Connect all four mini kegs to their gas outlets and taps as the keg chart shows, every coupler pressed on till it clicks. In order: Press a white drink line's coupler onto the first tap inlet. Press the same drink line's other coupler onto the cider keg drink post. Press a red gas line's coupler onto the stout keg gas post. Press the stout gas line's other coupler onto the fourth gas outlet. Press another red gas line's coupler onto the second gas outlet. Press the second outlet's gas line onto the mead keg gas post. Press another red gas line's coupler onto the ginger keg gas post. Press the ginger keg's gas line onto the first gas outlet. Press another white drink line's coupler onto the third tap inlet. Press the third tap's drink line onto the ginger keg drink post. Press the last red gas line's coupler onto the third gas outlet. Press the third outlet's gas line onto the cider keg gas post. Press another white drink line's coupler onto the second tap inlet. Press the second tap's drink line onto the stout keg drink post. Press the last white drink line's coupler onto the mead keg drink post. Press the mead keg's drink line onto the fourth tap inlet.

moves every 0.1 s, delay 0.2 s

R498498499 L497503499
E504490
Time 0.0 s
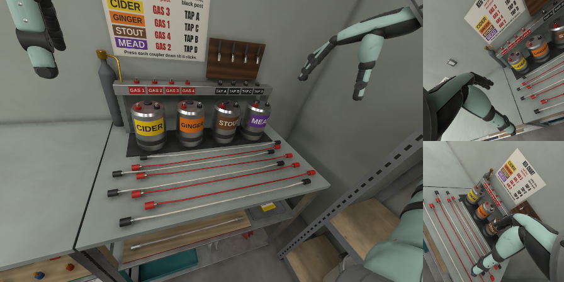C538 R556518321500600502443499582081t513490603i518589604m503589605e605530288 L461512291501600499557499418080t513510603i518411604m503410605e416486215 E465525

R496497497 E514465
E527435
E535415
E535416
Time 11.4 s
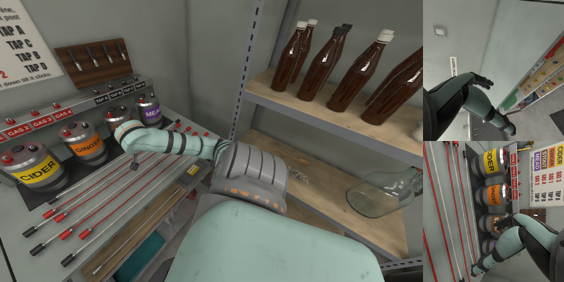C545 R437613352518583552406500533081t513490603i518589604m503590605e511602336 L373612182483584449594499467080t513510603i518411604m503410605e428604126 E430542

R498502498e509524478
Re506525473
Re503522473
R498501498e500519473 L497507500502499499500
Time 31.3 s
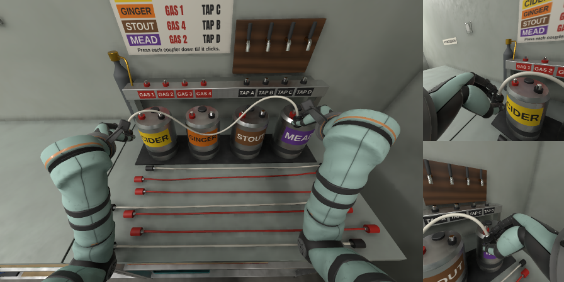C545 R557568338466569564580485558016t513526604i518553605m504554605e557608268 L438575333531568566584513448015t513475604i519447605m503446605e426615259 E500532

R485480505506505509500e512490509 L506486504507495492500e506489517
R485481505505505509500e512490509 L507485504507494492500e503487518
R486481505505505508500e515489508 L507486505506494491500
R487483505505505507500 L506487505505495492500
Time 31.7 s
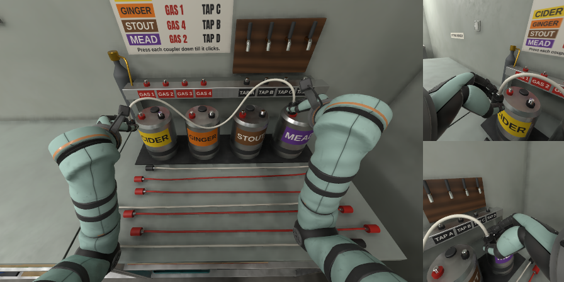C545 R551559342463558572586492550016t513526604i518553605m504554605e555603274 L441568336532557576590507457015t513475604i519447605m503446605e427611264 E500532

R488485504505504506500 L505489504504496493500t504474489
R490489503503502504500 L504492502504498495500
R493494501502501503500 L502495501503499497500
R496496499
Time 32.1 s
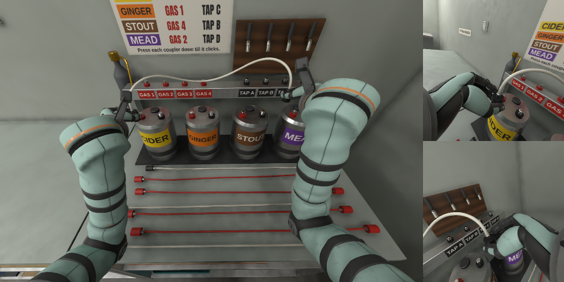C545 R547551345463549579590498544016t513526604i518553605m504554605e552599277 L444563339532548582593499464015t514475604i519447605m503446605e431609267 E500532

R497498498
hold
hold
hold
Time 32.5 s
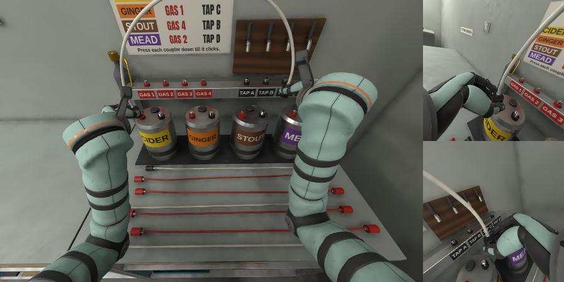C545 R546550346462547580590499543015t513526604i518553605m504554605e551599277 L445562339532546583593498465015t514475604i519447605m503446605e431609267 E500532

hold
L498499498
hold
hold
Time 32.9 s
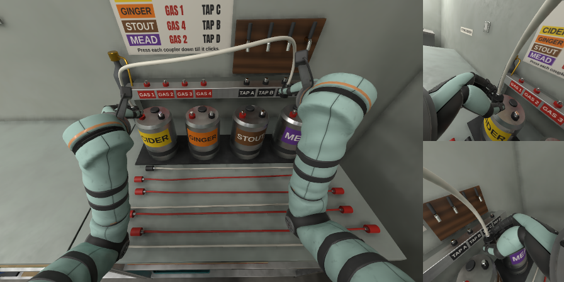C545 R546550346462547580590499543015t513526604i518553605m504554605e551599277 L445562339532546583593498464015t514475604i519447605m503446605e431609267 E500532

hold
hold
hold
hold
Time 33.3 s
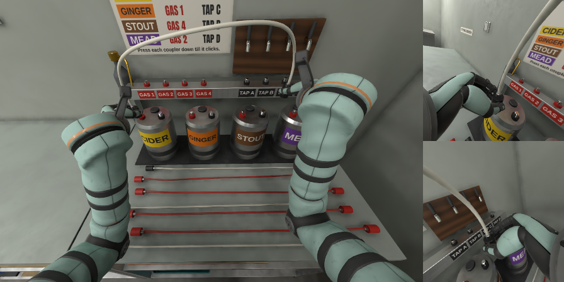C545 R546550346462547580590499543015t513526604i518553605m504554605e551599277 L444562339532546583593498464015t514475604i519447605m503446605e431609267 E500532

hold
hold
hold
hold
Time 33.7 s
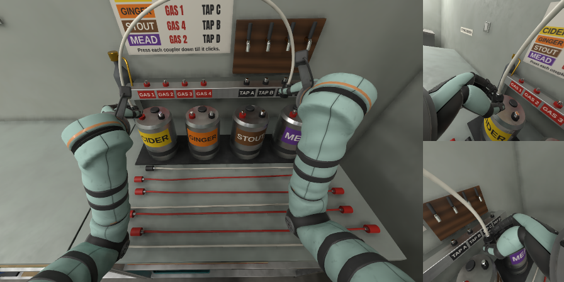C545 R546550346462547580590499543015t513526604i518553605m504554605e551599277 L444562339532546583593498464015t514475604i519447605m503446605e431609267 E500532

hold
hold
hold
hold
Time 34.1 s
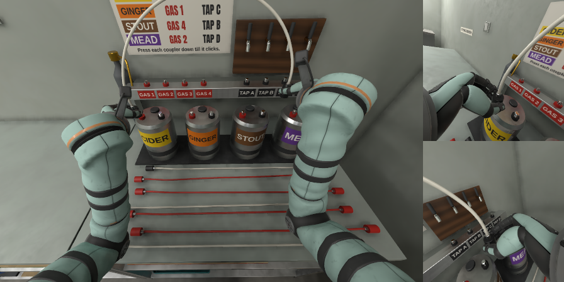C545 R546550346462547580590499543015t513526604i518553605m504554605e551599277 L444562339532546583593498464015t514475604i519447605m503446605e431609267 E500532

hold
hold
hold
hold
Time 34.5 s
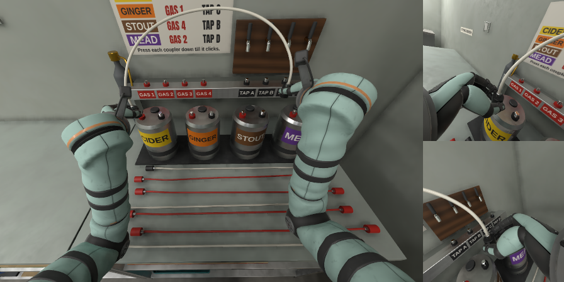C545 R546550346462547580590499543015t513526604i518553605m504554605e551599277 L444562339532546583593498464015t514475604i519447605m503446605e431609267 E500532

hold
hold
hold
Rt505536480i499474486m500487495 Lt502474489i497518493m501511496
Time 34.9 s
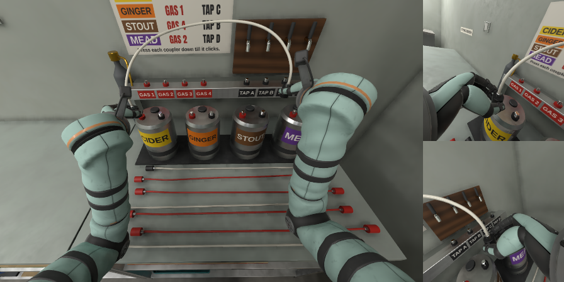C545 R546550346462547580590499543015t513526604i518553605m504554605e551599277 L444562339532546583593498464015t514475604i519447605m503446605e431609267 E500532

hold
hold
hold
hold
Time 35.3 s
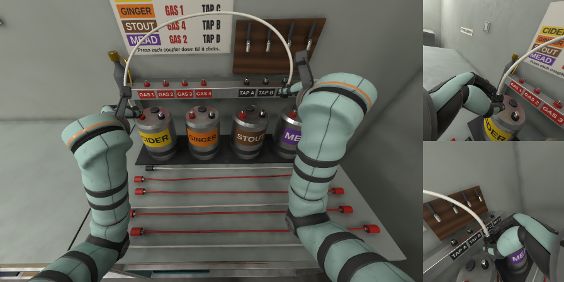C545 R546550346462547580590499543015t513526604i517553605m503554605e551599277 L444562339532546583593498464015t514475604i517446605m504447605e431609267 E500532

hold
hold
R496500504 L500500501499500500500
R494500511499500499500e524496503 L501500504
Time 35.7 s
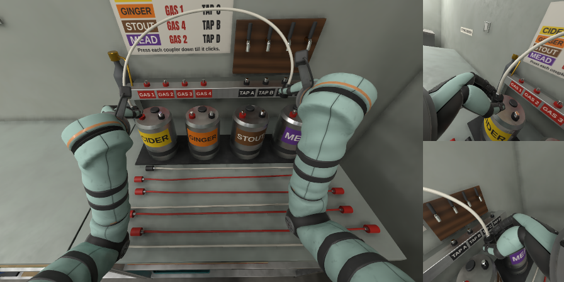C545 R546550346462547580590499543015t513526604i516553605m503554605e551599277 L444562339532546583593498464015t514475604i516446605m504447605e431609267 E500532

R491500518 L501501507499500501500t500474489i500517493m501510496e497490511
R489501523 L502502509498500501500
R488501526500499499500 L502502510498500501500
R488501527499499499500 L503501511498500502500
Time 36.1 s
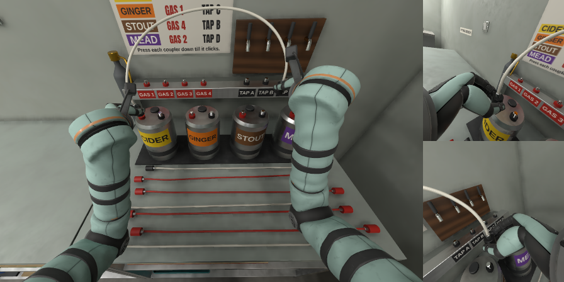C545 R544550354463549579590499543015t514526604i516553605m503554605e554596280 L446562343531548582594499465015t514475604i516446605m504447605e431607269 E500532

R489500527499499499500e521484509 L504502512498500502500
R489500528500499499500 L504503512498500502500
R489501528500499499500 L503505511498500502500
R488502527499499499500 L503506511498500502500
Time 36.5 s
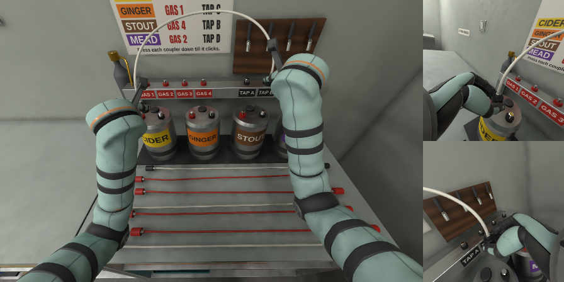C545 R540551367463550578590498544015t514526604i516553605m503553605e556589284 L447563349529552580594501466015t514475604i516446605m504447605e431605272 E500532

R488504526499499499500 L503506511e497487512
R489505525500498499500t503536480 L502506511498501501500
R490505525500498499500 L503507511498501502500
R491504524500499499500e509478509 L504507510498500502500
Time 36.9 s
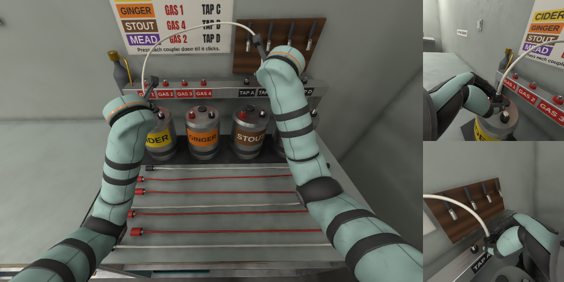C545 R535553380462552577589498545015t514526604i516553605m503553605e556582287 L449566354527556578594503465015t514475604i516446605m504447605e429602274 E500532

R491505523500499499500 L503508509
R492507522500499499500 L503509508
R493510519 L502510507
R494512515 L501509505t499474489m500510496
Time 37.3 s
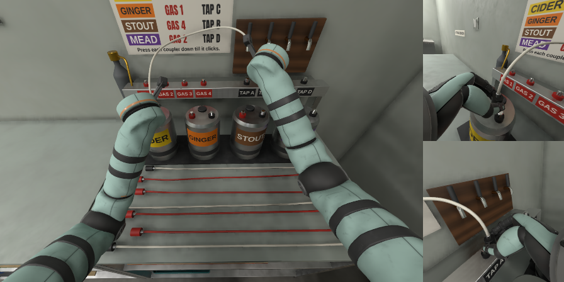C545 R532555392462553576589497546015t513526604i516553605m503554605e555575291 L451570360526558577594504466015t514475604i516446605m504447605e428601275 E500532

R496510510 L500507503
R497508505 L500504501
R497504500
hold
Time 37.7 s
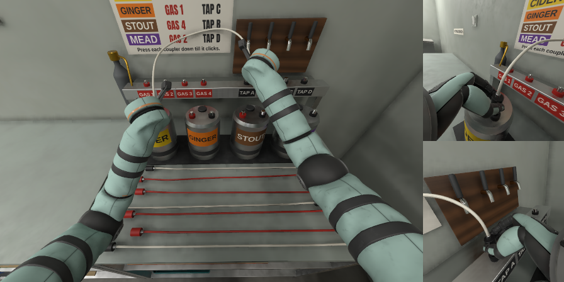C545 R532560398462553576589497546015t513526604i516553605m503554605e554572291 L452573362526558577594504466016t512475604i516447605m504446605e428601275 E500532

hold
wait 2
R497501496500499501500
hold
R497501496500500501500
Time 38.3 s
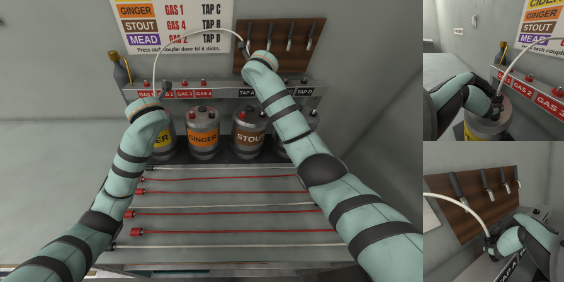C545 R531560398462553576588497547015t513526604i516553605m503554605e554572291 L452573362526558577594504466016t512475604i516447605m504446605e427601275 E500532

R497502496500500501500
R497503496500499501500
R497503496
R498503496
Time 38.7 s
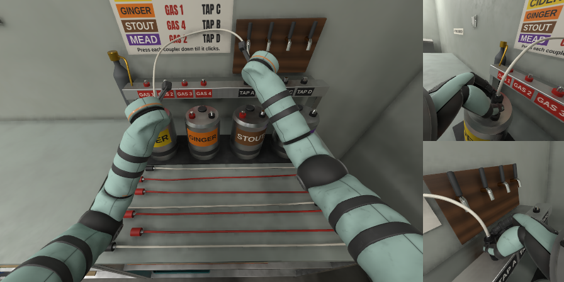C545 R531560398460552576588499547015t513526604i516553605m503554605e554573291 L452573362526558577594504466016t512475604i516447605m504446605e427601275 E500532

R497504497
R497505497
R497506496
R497507497
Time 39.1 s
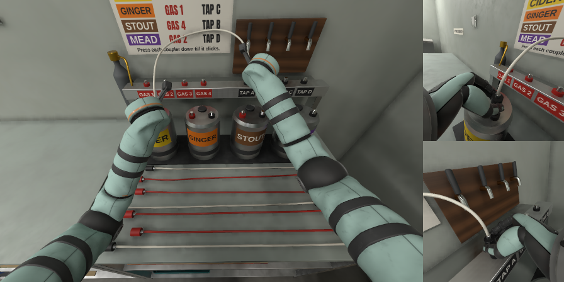C545 R531562398460552576588499547015t513526604i517553605m503554605e554574291 L452573362526558577594504466016t512475604i516447605m504446605e427601275 E500532

R498500497 L498500498500500500500
R497499497t502536481i500473487
Lt503474489i501516494m500511495
hold
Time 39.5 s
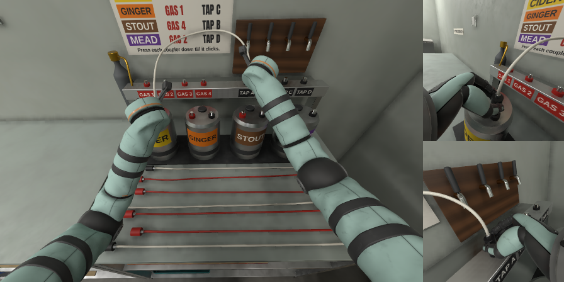C545 R531562398460552576588499547015t513526604i517553605m503554605e554574291 L451573362526558577594504466016t512475604i516447605m504446605e427601275 E500532

hold
hold
Rt504534482i499475488
Rt502528487i500479491m501490496
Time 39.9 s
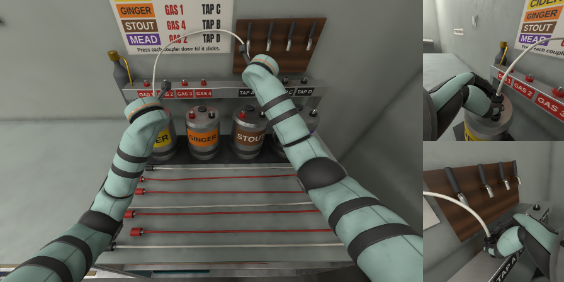C545 R531562398460552576588499547015t512526604i517553605m503554605e554574291 L451573362526558578594504466016t512475604i517447605m504447605e427601275 E500532

R497502497t502526489i499481492
R497504497t502527488i500480492
Rt503531486i502477490m501489496
Rt503534483i499475489m501487495
